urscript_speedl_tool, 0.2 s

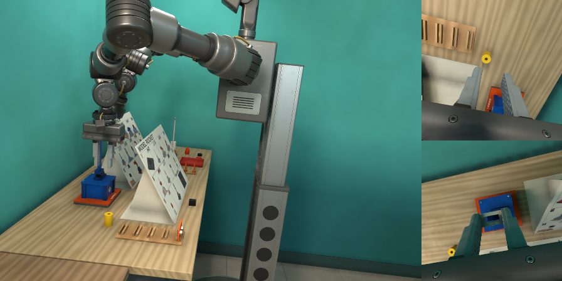R -382 274 1162, -42 91 2, 4 -1 100, 29. L -294 317 926, 0 100 0, -100 0 4, 28. Base. Camera 546, 2 23 97, 99 -10 0

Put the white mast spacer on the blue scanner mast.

speedl(in_tool([-0.007, 0.001, 0.016, 0.04, 0.00, 0.02]), a=5) # right
rq_move(255) # right
speedl(in_tool([0.000, 0.000, 0.000, 0.00, 0.00, 0.00]), a=5) # left
rq_move(189) # left
set_base([0.000, 0.000, 0.00])
